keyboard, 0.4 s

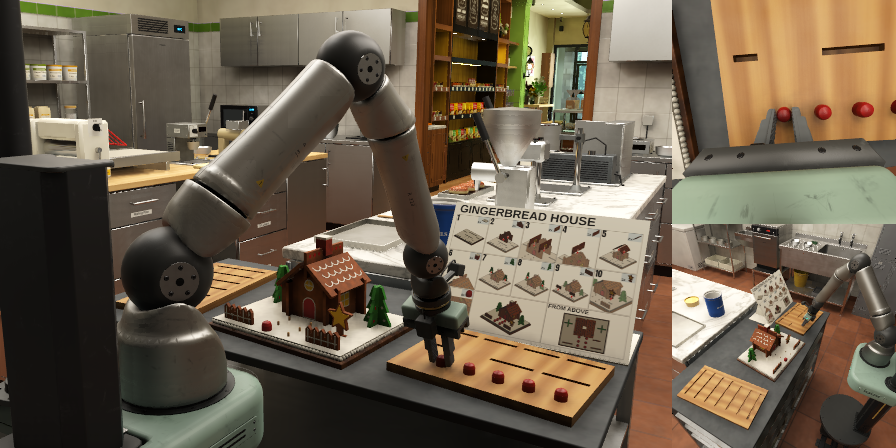R 202 488 1148, 20 94 28, 81 0 -59, 22. Base. Camera 525, 0 20 98, 100 -1 0

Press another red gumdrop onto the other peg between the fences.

> a1 r6 w1 x22
